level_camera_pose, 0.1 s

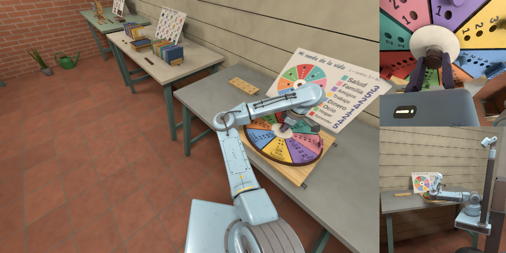R 451 533 444, 0 100 0, -65 0 -76, 31. Base. Camera 1451, 0 76 65, 100 0 0
R613633361500600500435500424031 B500500500

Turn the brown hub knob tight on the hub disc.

R613633361500600500436500423000
